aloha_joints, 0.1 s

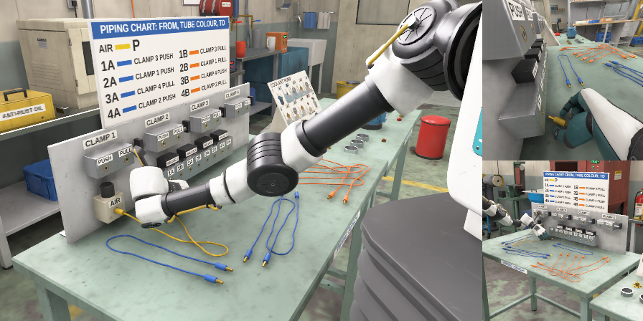R joints 32 31 29 -25 -78 163, 357 -699 14, 20 -60 -78, -95 -31 0, 13, tips 16 27 124, 15 67 125, 6 43 74, -10 40 66, -21 39 60. Torso joints 389. Base. Camera 430 251 528, -27 -88 -38, -96 29 1
[0.562, 0.539, 0.508, -0.436, -1.365, 2.849, 0.14, 0.016, 0.027, 0.124, 0.015, 0.067, 0.125, 0.006, 0.043, 0.074, -0.010, 0.040, 0.066, -0.021, 0.039, 0.060, 0.389, 0.000, 0.000, 0.000]

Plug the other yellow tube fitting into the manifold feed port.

[0.569, 0.536, 0.489, -0.438, -1.354, 2.853, 0.08, 0.015, 0.031, 0.124, 0.015, 0.063, 0.125, 0.006, 0.043, 0.074, -0.010, 0.040, 0.066, -0.021, 0.039, 0.060, 0.389, 0.000, 0.000, 0.000]
